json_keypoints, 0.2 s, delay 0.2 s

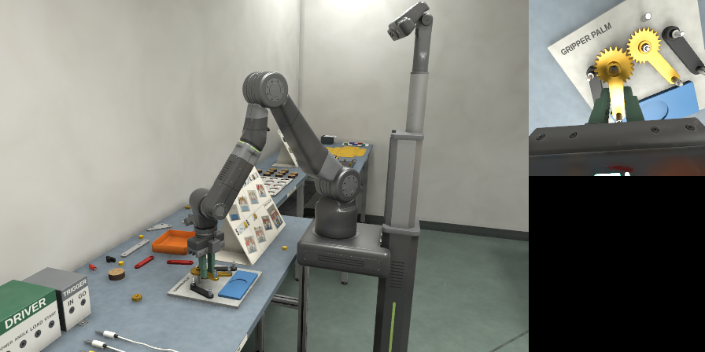R 397 330 63, 0 0 -100, -36 -93 0, 20. Base. Camera -126 1334 644, 31 -92 -24, -95 -32 0
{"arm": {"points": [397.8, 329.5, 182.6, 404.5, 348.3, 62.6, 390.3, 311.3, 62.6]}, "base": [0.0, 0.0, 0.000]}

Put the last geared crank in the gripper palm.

{"arm": {"points": [397.3, 329.6, 163.9, 400.6, 339.3, 43.9, 393.3, 320.3, 43.9]}, "base": [-0.1, -0.1, 0.000]}
